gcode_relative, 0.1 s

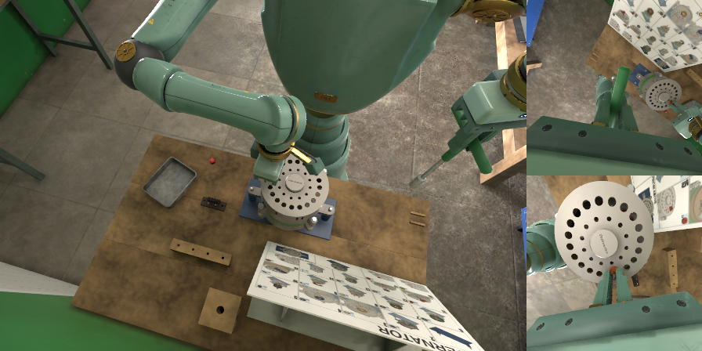R 402 -74 967, 0 0 -100, 100 -7 0, 9. L 360 219 1171, 0 0 -100, 39 -92 0, 14. Base. Camera 675 -20 1574, -40 -11 -91, -28 96 0

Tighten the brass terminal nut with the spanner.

T1 G91 G1 X0.0 Y0.0 Z0.0 A0.0 B0.0 C-1.3 S0.0
T2 G91 G1 X0.0 Y0.0 Z0.0 A0.0 B0.0 C0.0 S0.0
